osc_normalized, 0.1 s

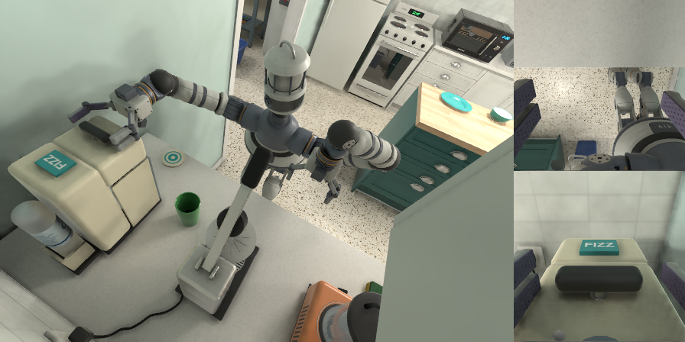R 608 -281 354, 100 0 -9, 0 -100 0, 120. L 340 220 218, 0 0 -100, 0 -100 0, 120. Camera 813 171 782, -61 -16 -78, -46 87 18

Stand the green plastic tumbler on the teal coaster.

[0.000, 0.000, 0.019, -0.002, 0.009, -0.007, -1.00, 0.000, 0.000, 0.000, 0.000, 0.000, 0.000, -1.00]
